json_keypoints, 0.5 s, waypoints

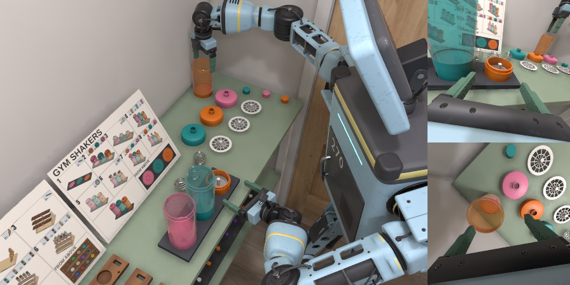R 404 -681 182, 0 0 -100, -48 88 0, 106. L 346 -124 50, 62 -75 -23, -77 -64 0, 96. Base. Camera 500 602 1106, -7 -67 -74, -99 11 0
{"right": {"points": [404.2, -681.3, 302.2, 434.4, -736.2, 181.9, 373.9, -625.4, 182.4]}, "left": {"points": [270.8, -34.5, 77.2, 301.0, -161.5, 50.0, 390.3, -87.1, 50.1]}, "base": [0.0, 0.0, 0.000]}

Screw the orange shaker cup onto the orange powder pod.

{"right": {"points": [409.7, -712.8, 294.2, 446.5, -763.6, 174.0, 372.1, -661.8, 174.3]}, "left": {"points": [271.0, -34.5, 77.1, 301.1, -161.5, 50.1, 390.5, -87.1, 50.1]}}
